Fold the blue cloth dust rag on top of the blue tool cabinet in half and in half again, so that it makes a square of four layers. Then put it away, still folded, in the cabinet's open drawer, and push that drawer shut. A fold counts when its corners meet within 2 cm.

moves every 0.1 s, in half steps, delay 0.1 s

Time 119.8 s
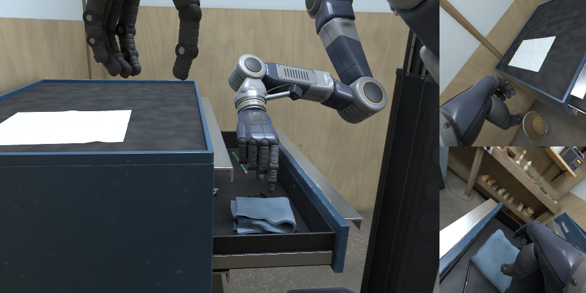C519 R524574417502599486513485402041t515510624i515588626m506543574r490540566l479539559e586543472 L483512348500600500592500461045t515483624i521424626m504424625r488423622l472421609e565508342

R510502472508494501500t500504500i500498500m500500499r500500499
R513504471508494503500t500499500i500499500m501500500r500501500
R512506473509496503500t500499500i500497500m501500500
R512510473510496502500t500505499i500490499m500500499r500500499l500500499
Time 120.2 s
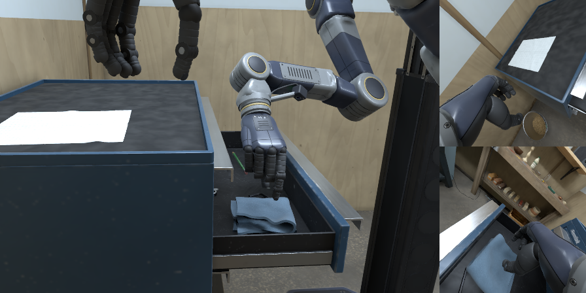C519 R526575411502600492518492402031t515517624i515581626m506543574r490540566l479539559e585541468 L483512348500600500592500461045t515483624i521424626m504424625r488423622l472421609e565508342

R512514474510498502500t500501500i500499500m499500500r499500500l500499500
R510518478509500503500i500501500
R509516482508500503500i500503500m500500501r500500501l500500501
R509514486506500502500
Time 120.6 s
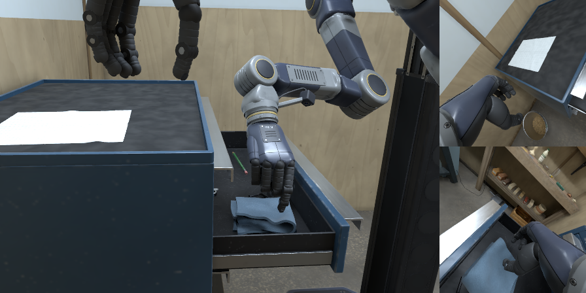C519 R528578404500600501520501402028t515517624i515578626m506543574r490540566l478539559e585538466 L483512348500600500592500461045t515483624i521424626m504424625r488423622l472421609e565508342

R508512490506500502500
R507508494
R503502499502500501500
hold
